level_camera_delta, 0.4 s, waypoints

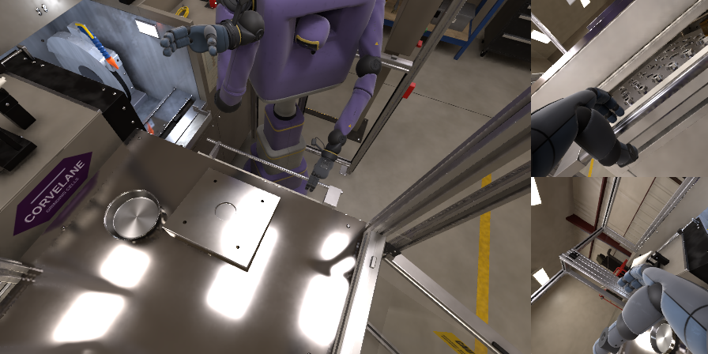R -148 361 502, -15 -17 -97, -99 5 15, 83, tips 17 -11 104, 26 92 107, 7 92 107. L 221 931 480, -20 93 -31, 38 36 85, 49, tips 17 -8 105, 26 -73 106, 7 -73 106. Camera 2013, 3 88 48, 100 -4 0

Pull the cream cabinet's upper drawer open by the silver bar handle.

R500500500500500500500 L499507497500500500501t500500500i500500500m500500500
